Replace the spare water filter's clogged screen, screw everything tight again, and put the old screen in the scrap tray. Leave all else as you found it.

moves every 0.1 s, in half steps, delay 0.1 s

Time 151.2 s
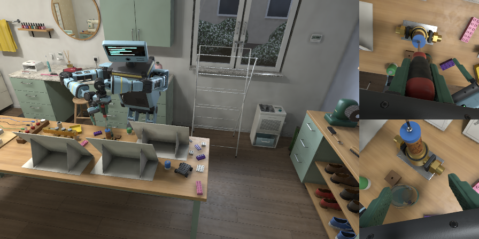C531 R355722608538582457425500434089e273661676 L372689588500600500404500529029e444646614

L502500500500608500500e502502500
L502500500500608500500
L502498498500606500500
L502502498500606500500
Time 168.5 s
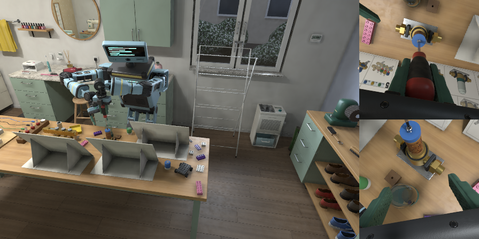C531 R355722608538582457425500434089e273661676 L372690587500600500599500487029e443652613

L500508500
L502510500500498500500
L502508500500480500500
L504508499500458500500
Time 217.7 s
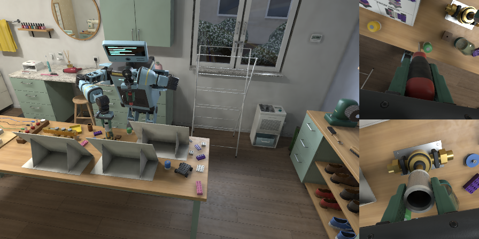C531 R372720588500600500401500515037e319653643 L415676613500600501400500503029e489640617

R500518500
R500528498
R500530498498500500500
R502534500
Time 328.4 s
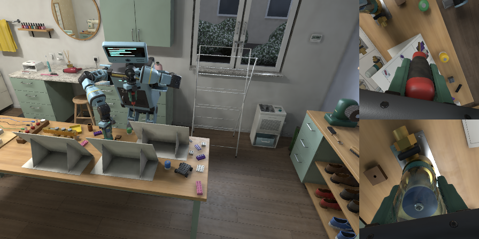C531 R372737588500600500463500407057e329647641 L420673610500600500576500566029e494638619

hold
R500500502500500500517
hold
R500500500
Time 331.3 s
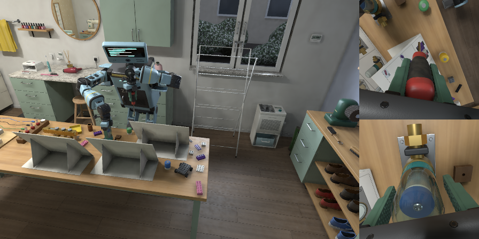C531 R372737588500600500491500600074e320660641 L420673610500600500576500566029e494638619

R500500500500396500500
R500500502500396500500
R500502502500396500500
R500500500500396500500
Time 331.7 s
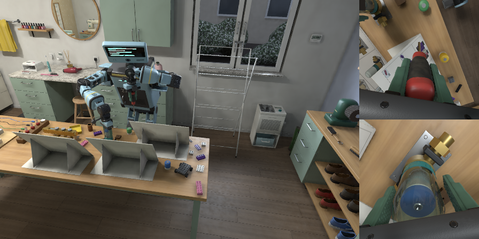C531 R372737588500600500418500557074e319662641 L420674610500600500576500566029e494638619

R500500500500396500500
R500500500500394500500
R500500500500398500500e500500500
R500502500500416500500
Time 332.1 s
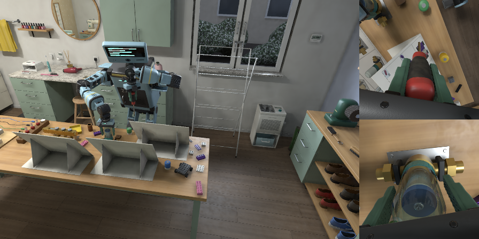C531 R372737588500600500402500482074e319664641 L420673610500600500576500566029e494638619

R502500500498438500500
R500500500500466500500
R500500500500488500500
hold
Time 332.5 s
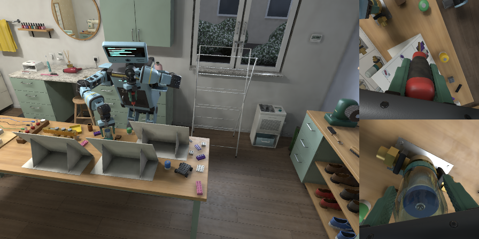C531 R372737588500600500415500447074e319664641 L420673610500600500575500566029e494638619

R500500500
R500500500500500500460
R500500500500500500460
R500500500500502500460
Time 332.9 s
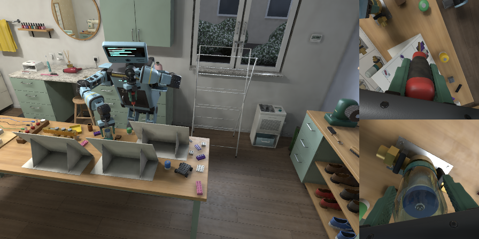C531 R372737588500600500416500446060e319664641 L420673610500600500576500566029e494638619

R502500502500500500490
R502500502500502500490
R500500502500516500490
R500500502500534500500
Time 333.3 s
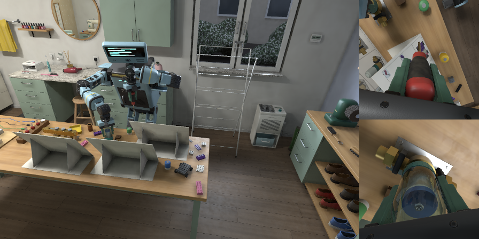C531 R372737588500600500415500447057e319664641 L420673610500600500576500566029e494638619

R500502502500556500500
R500502500500576500500
R500502500500592500500
R500502500500600500500e504490499
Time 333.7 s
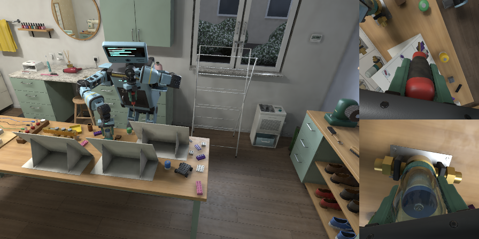C531 R372737588500600500400500492057e319664641 L420673610500600500576500566029e494638619

R500502500502606500500
R500502500502606500500
R500500500500606500500
R498500502500608500500
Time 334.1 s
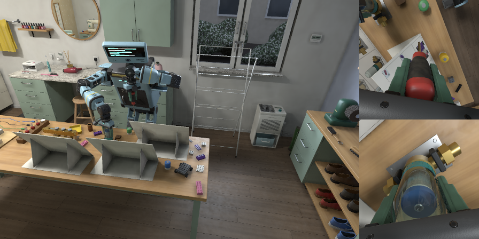C531 R372737588500600500423500564057e320662641 L420673610500600500576500566029e494638619

R498500502500608500500e502488500
R498500502500606500500
R498500502500606500500
R498500502500608500500
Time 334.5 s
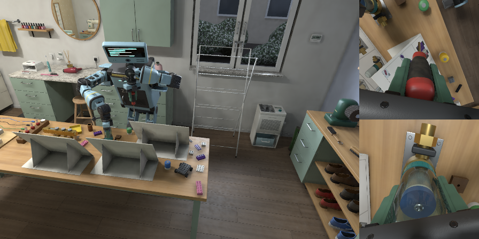C531 R372737587500600500482500598057e321660641 L420674610500600500575500566029e494638619

R498500502500606500500
R498500502500608500500e504484501
R499500504500606500500
R499500504502606500500
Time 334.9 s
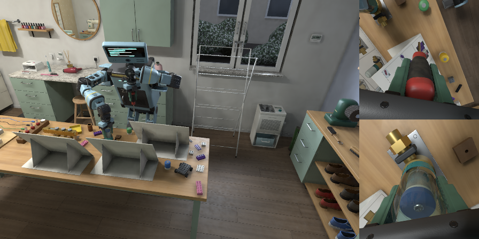C531 R372737587500600500558500582057e322659641 L420673610500600500575500566029e494638619

R499500504502608500500
R499500504502608500500
R499500504502608500500
R499500506502608498500e506482501
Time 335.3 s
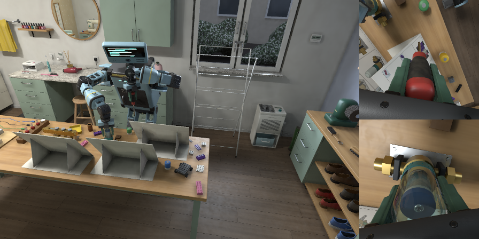C531 R372738587500600500599500516057e323656641 L420674610500600500576500566029e494638619

R501500506502608498500
R501500504502606498500
R501498504500608498500
R501498504500604498500
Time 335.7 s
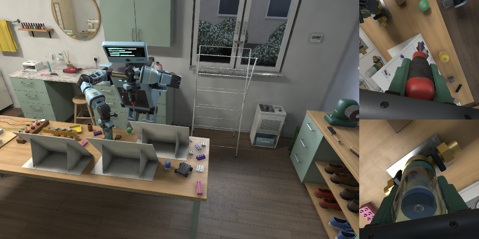C531 R372738587500600500581500441057e325653641 L420674610500600500576500566029e494638619

R501498504500594498500
R501498504500580498500
R501498504500560498500
R501498504500542500500
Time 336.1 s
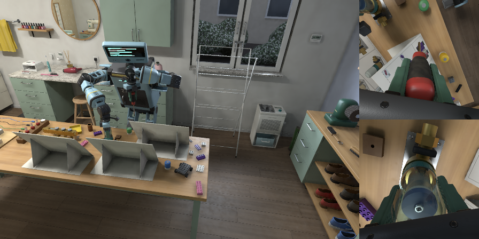C531 R372738588500600500524500403057e326651641 L420674610500600500576500566029e494638619

R501498504500524500500
hold
hold
R501498504500500500517
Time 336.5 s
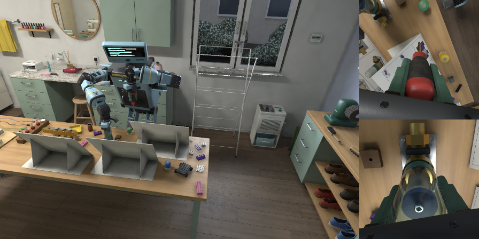C531 R372738588500600500504500400057e327650641 L420674610500600500576500566029e494638619

hold
hold
hold
R500500498500496500500
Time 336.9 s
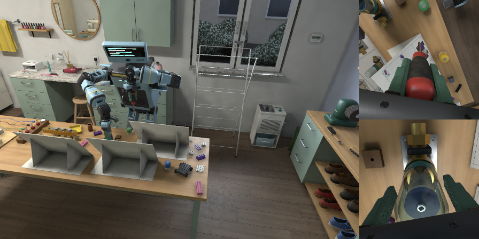C531 R372737588500600500503500400074e327649641 L420673610500600500576500566029e494638619

R502500498500486500500
R502500500500474500500
R500500502500450500500
R500500502500426500500
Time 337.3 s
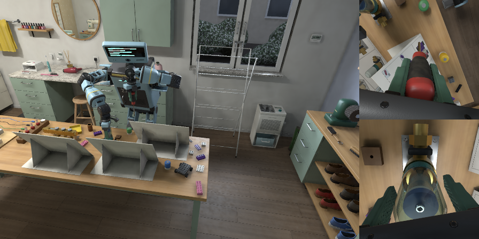C531 R372737588500600500518500402074e326650641 L420673610500600500576500566029e494638619

R500500500500410500500e494508499
R500500498500402500500
R500500500500398500500
R500498500500396498500
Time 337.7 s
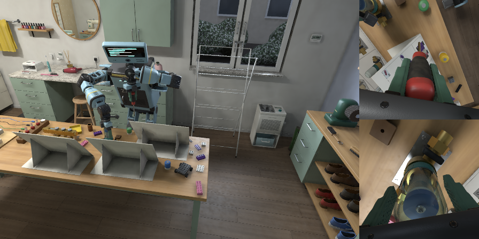C531 R372738588500600500569500428074e325652641 L420674610500600500576500566029e494638619

R500500500500396498500
R500500500500398500500
R500502500498396500500
R500500500498398500500e496506501
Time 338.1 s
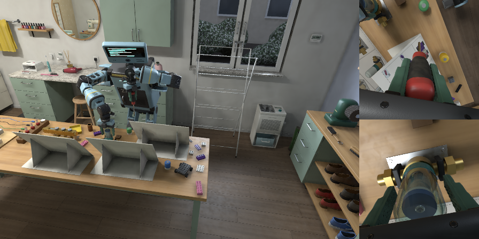C531 R372737588501600500600499506074e322657641 L420673610500600500576500566029e494638619

R500500500500398500500
R500500500500398500500
R500504502500396500500
R500500500500398500500
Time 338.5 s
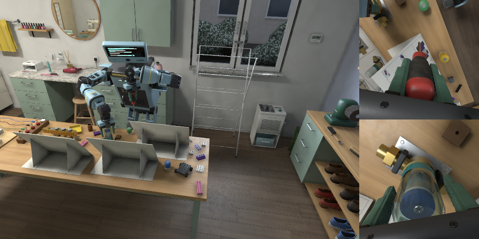C531 R372738588500600500574499567074e321658641 L420674610500600500576500566029e494638619

R500500502500396500500
R500500500500396500500
R500500500500396500500e498502500
R500500500500398500500
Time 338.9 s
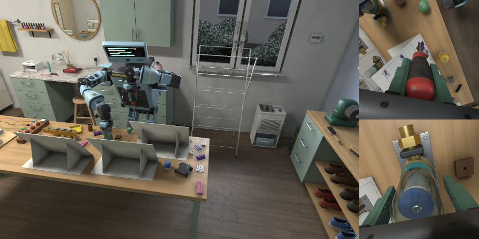C531 R372737588500600500507500600074e320661641 L420673610500600500576500566029e494638619

R500500500500398500500
R500500498500396500500
R500500498500398500500
R500500500500396500500
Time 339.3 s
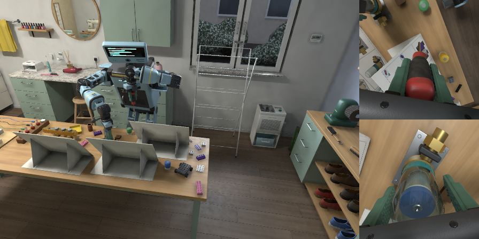C531 R372738588500600500436500577074e320662641 L420673610500600500575500566029e494638619

R500500500500396500500
R500500502500398500500e498502500
R500500500500398500500
R502500498500400500500
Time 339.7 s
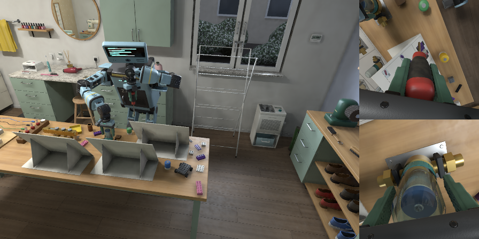C531 R372737588500600500401500511074e319664641 L420674610500600500576500566029e494638619

R502500500500416500500
R500500500500438500500
R500500500500466500500
R500500500
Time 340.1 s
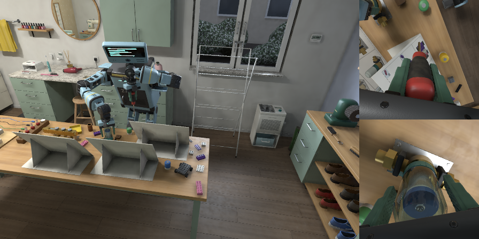C531 R372737588500600500413500451074e319665641 L420673610500600500576500566029e494638619

hold
R500500500500500500500
hold
R500500500500500500460
R500500500500500500460
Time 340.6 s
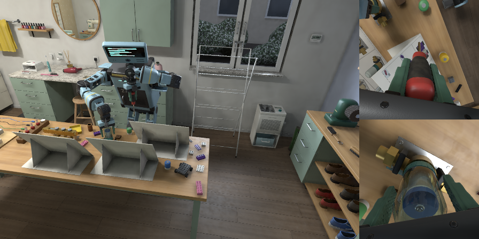C531 R372737588500600500416500446074e319665641 L420673610500600500576500566029e494638619

R500500500500500500460
R502500502500500498460
R502500502500502498490
R502500502500516500490
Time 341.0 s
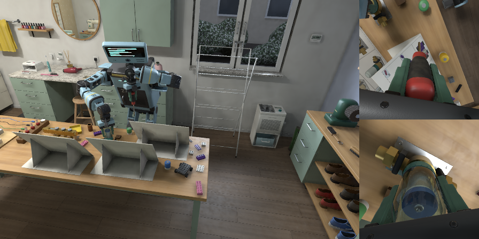C531 R372738588500600500415500447057e319665641 L420673610500600500576500566029e494638619

R500500502500534500490
R500500502500556500500e502492500
R500500502500576500500
R500500502500586500500
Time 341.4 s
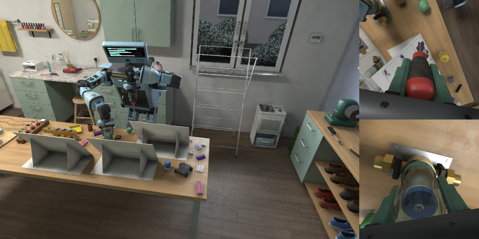C531 R372738588500600500403500475057e319664641 L420673610500600500576500566029e494638619

R500500502500592500500
R500500502500594500500
R498500500500594498500e502490500
R498500500500594498500
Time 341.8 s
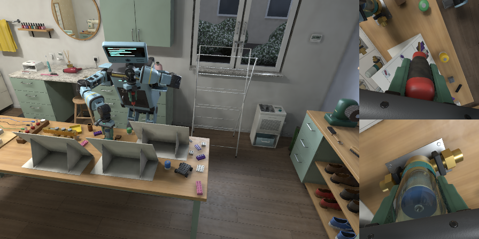C531 R372738588500600500413500549057e320663641 L420673610500600500575500566029e494638619

R498500500500596498500
R498500500500594500500
R496500503500594500500
R496500503500586500500
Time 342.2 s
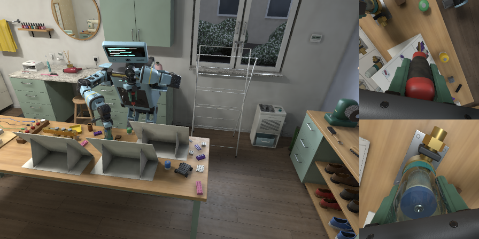C531 R372738588500600500456500590057e321662641 L420674610500600500576500566029e494638619

R496500503500578500500
R496500503500560500500
R498500502500544500500e500490500
R498500502500524500500
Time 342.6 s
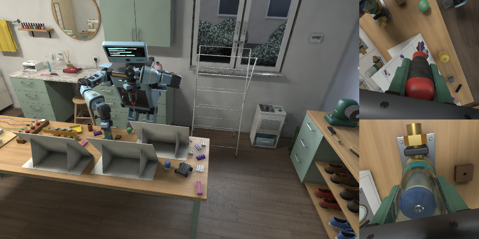C531 R372738587500600500510500599057e321660641 L420674610500600500576500566029e494638619

hold
hold
hold
R496500503500522500500
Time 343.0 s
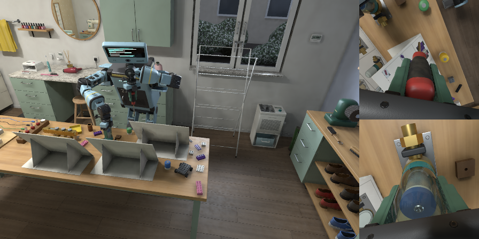C531 R372738587500600500514500599057e321660641 L420673610500600500576500566029e494638619

R496500503500544500500
R496500503500548500500
R497500505500540500500
R497500505500524500500
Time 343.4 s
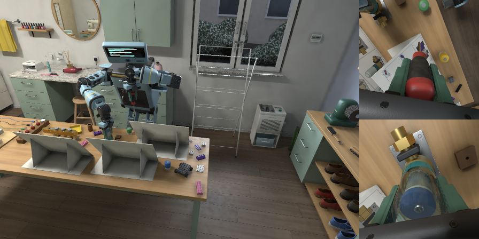C531 R372738587500600500540500592057e321660641 L420674610500600500575500566029e494638619

hold
hold
R497500505500526500500
R497500505500548500500
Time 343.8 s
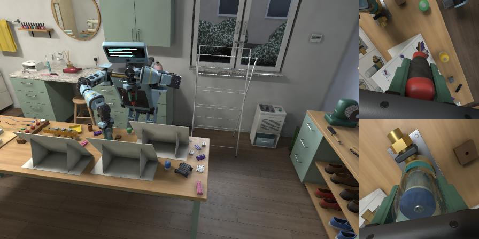C531 R372738587501600500552500586057e321659641 L420674610500600500576500566029e494638619

R497500505502550500500
R497500505502540502500
R497500505502526502500
hold
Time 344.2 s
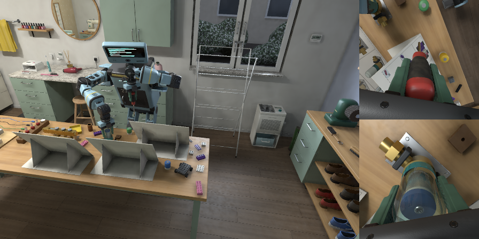C531 R372738588500600500571500570058e321659641 L420673610500600500576500566029e494638619

hold
R500500502502518500500
R500500502502528500500
R499500504500530500500
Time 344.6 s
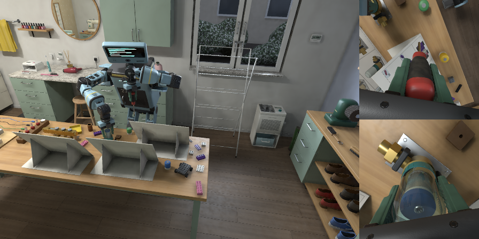C531 R372738587500600500576500565059e321659641 L420674610500600500576500566029e494638619

R499500504500526500500
hold
hold
hold
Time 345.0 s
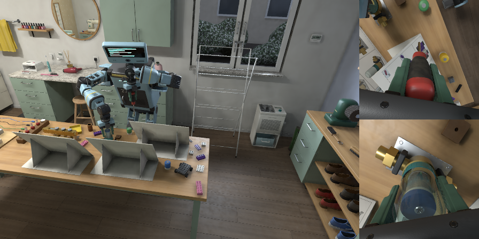C531 R372738588501600499584500554057e321658641 L420673610500600500576500566029e494638619

R500500502502500500520
hold
hold
hold
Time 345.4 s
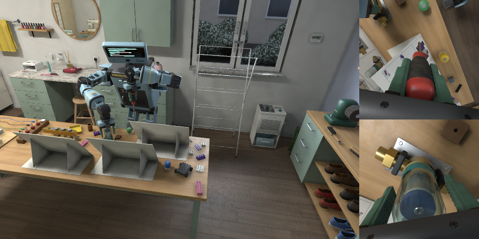C531 R372738588501600500584499555077e321658641 L420673610500600500576500566029e494638619

hold
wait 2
R500484500500490500500
R500466500500482502500e501476504
R500450500500476502500
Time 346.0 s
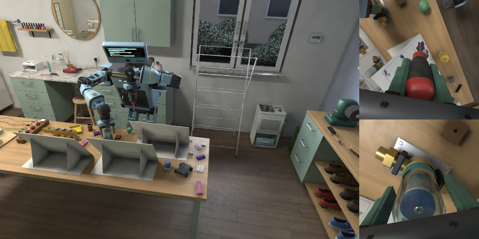C531 R372735588501600500581499558077e321656641 L420673610500600500576500566029e494638619

R502442502500470500500
R500436500500466500500
R498434500500466500500
R488450511500466500500
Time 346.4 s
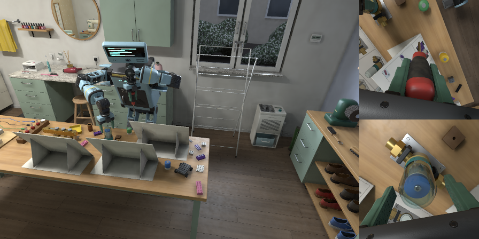C531 R372723588500600500566500575077e320650643 L420674610500600500576500566029e494638619

R477466519500464500497
R465486528500464502507
R457496531500464502507
R455502532502464500500
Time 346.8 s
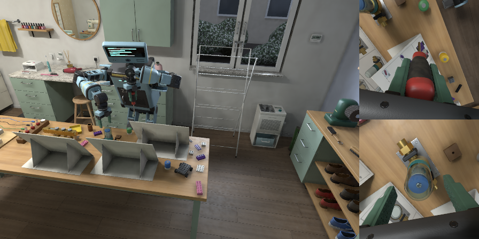C531 R366717592499600500544501590074e311647646 L420673610500600500576500566029e494638619

R457502531502462500500
R458504533500462500500e454496524
R458504533500464500496
R458504533502464500500
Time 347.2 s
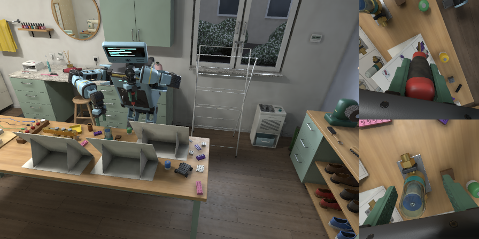C531 R357717599499600500517501599068e301646652 L420673610500600500576500566029e494638619

R458504533502464500500
R456502534500462500500
R456502534500462500496
R456506534502464500500e460500533
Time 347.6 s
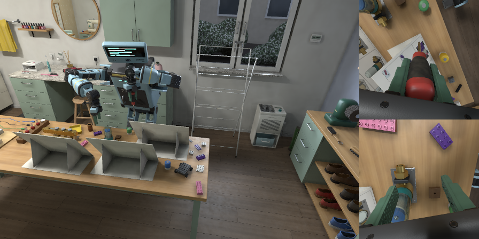C531 R349718606500600500493500600068e293647657 L420674610500600500576500566029e494638619

R454512536500464502500
R455520538500466502500
R457532541502470500500
R457534541502472500500
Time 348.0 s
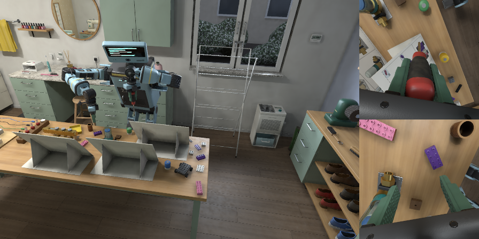C531 R339720614499600500466500594064e284648664 L420674610500600500576500566029e494638619

R456536544500472500503
R458534543500472500500
R458532543500472500494
R457532541500470500500e468512543
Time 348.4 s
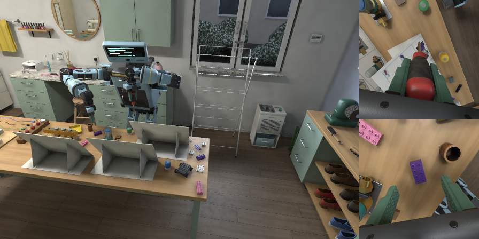C531 R330728623500600500447500585067e275653673 L420673610500600500576500566029e494638619

R457534541500472500500
R459536541500472500500
R464536536500472500497
R475548528502480502507
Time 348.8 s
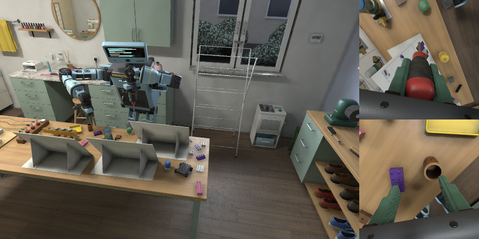C531 R320736633500600499428500570058e267657685 L420673610500600500576500566029e494638619

R487556515500490502500
R493558507500494500500
R497552505500496500500
R498538502500496500500e504510491
